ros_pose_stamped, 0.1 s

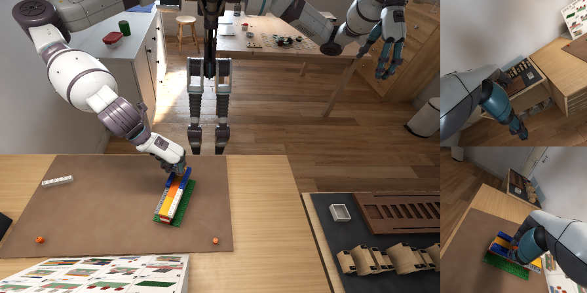R 702 -151 133, 0 0 -100, 33 94 0, 3, tips 21 41 153, 24 74 155, 9 55 92. L 454 544 413, 0 0 -100, -100 0 0, 119, tips 21 13 152, 30 -130 154, 6 -130 154. Base. Camera 1140 -51 748, -66 9 -74, 6 100 6
right_pose: {position: {x: 0.7015, y: -0.1513, z: 0.1332}, orientation: {x: -0.168, y: -0.986, z: 0.001, w: 0.002}}
right_gripper: {position: 0.0027}
right_thumb: {thumb_x: 0.0214, thumb_y: 0.0415, thumb_z: 0.1532}
right_index: {index_x: 0.0238, index_y: 0.0743, index_z: 0.1549}
right_middle: {middle_x: 0.0087, middle_y: 0.0548, middle_z: 0.0921}
left_pose: {position: {x: 0.4541, y: 0.5439, z: 0.4128}, orientation: {x: -0.707, y: 0.707, z: 0.000, w: 0.000}}
left_gripper: {position: 0.1190}
left_thumb: {thumb_x: 0.0214, thumb_y: 0.0135, thumb_z: 0.1519}
left_index: {index_x: 0.0299, index_y: -0.1296, index_z: 0.1536}
left_middle: {middle_x: 0.0057, middle_y: -0.1301, middle_z: 0.1545}
base: {forward: 0.0000, left: 0.0000, turn_left: 0.000}

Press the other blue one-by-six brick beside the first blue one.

right_pose: {position: {x: 0.7083, y: -0.1430, z: 0.1331}, orientation: {x: -0.168, y: -0.986, z: 0.001, w: 0.002}}
right_gripper: {position: 0.0022}
right_thumb: {thumb_x: 0.0217, thumb_y: 0.0423, thumb_z: 0.1531}
right_index: {index_x: 0.0237, index_y: 0.0738, index_z: 0.1548}
right_middle: {middle_x: 0.0088, middle_y: 0.0547, middle_z: 0.0925}
left_pose: {position: {x: 0.4545, y: 0.5443, z: 0.4123}, orientation: {x: -0.707, y: 0.707, z: -0.001, w: 0.000}}
base: {forward: 0.0001, left: 0.0000, turn_left: 0.000}
